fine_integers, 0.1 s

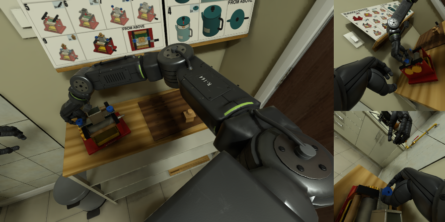R 592 20 143, 1 -1 -100, 40 92 0, 13, tips 13 21 104, 13 56 105, 6 38 55, -9 35 49, -18 34 45. L 568 185 199, 23 -39 -89, -45 77 -46, 20, tips 12 -23 104, 18 -56 105, 3 -55 105, -10 -56 102, -23 -58 92. Base. Head -38 50. Camera 115 -46 607, 51 -40 -76, -62 -79 0
59153,2002,14274,6443,30652,-77,1277,1276,2116,10428,1271,5553,10549,574,3752,5524,-853,3506,4893,-1838,3425,4471,56797,18461,19934,-7742,28328,-6817,1982,1220,-2296,10413,1767,-5552,10541,337,-5525,10483,-1048,-5639,10221,-2302,-5778,9186,0,0,0,-6635,8675

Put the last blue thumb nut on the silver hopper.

59167,1981,14131,6451,30662,-89,0,1299,2031,10432,1271,5607,10523,574,3753,5625,-853,3505,4992,-1813,3426,4487,56837,18437,19907,-7744,28336,-6796,2008,1227,-2266,10419,1765,-5570,10545,339,-5542,10490,-1050,-5715,10228,-2304,-5853,9162,-5,4,0,-6619,8672
